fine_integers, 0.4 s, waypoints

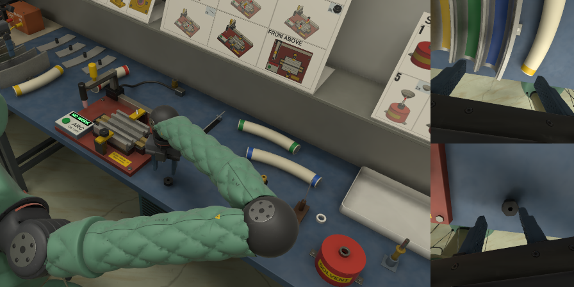R 517 -218 69, 0 0 -100, 41 -91 0, 52. L 507 651 167, 0 0 -100, 0 -100 0, 110. Camera -112 -808 992, 62 40 -68, 60 -79 8
51688,-21751,6850,-30675,-6658,59,5172,50746,65070,16700,31407,-1,-36,11000

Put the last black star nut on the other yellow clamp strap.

51899,-23350,5450,-30144,-8881,53,5172,50712,65151,16641,31411,225,-38,11000
